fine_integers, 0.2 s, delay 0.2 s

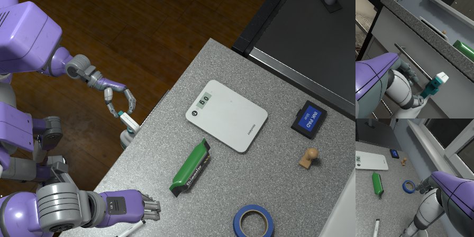R 386 -461 635, 0 0 -100, 100 0 0, 96, tips 15 -12 123, 21 106 124, 4 106 125, -13 107 122. L 414 -28 175, 11 -93 -34, -99 -12 0, 31, tips 15 -24 125, 21 -70 126, 4 -69 125, -12 -70 122. Camera 412 -662 1591, 12 38 -92, 98 -20 5
38627,-46085,63509,22214,22207,19,9600,1494,-1194,12309,2112,10563,12425,394,10617,12531,-1255,10667,12163,41384,-2811,17493,15630,-13855,10938,3094,1451,-2400,12455,2066,-7049,12555,434,-6939,12486,-1230,-7036,12195

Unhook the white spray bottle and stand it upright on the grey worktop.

38614,-46096,63510,22215,22206,16,9600,1493,-1193,12310,2113,10562,12425,393,10616,12531,-1256,10666,12164,40874,-2881,15609,16101,-12985,12022,5143,1549,-1183,12455,2078,-8206,12551,433,-8175,12516,-1230,-8151,12195
